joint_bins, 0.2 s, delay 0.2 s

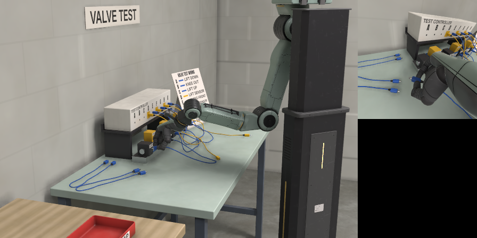R joints -82 9 98 -33 -79 88, 264 552 99, -1 43 -90, 100 1 -1, 2, tips 22 41 128, 24 68 131, 8 54 76, -14 52 67. Torso joints 733. Base. Camera -1643 1250 748, 89 -38 -24, -39 -92 -1

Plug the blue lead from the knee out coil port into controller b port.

141 139 123 119 110 142 0 128 128 128 128 128 128 128 128 128 128 128 128 128 128 128 128
